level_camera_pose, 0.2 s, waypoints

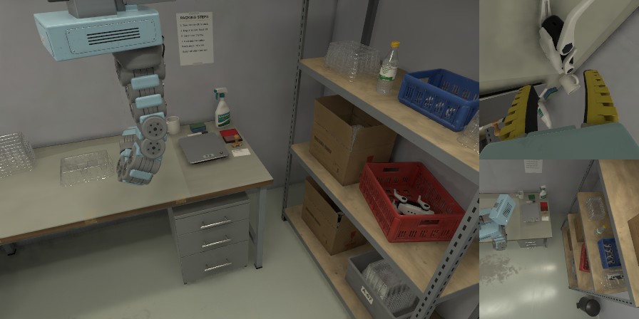R -494 914 1530, -2 65 76, -88 -37 29, 73. Base. Camera 1043, 0 56 83, 100 0 0
R377729633498565576412463529073 B500500500

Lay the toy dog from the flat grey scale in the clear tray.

R374728633507569572407478530072
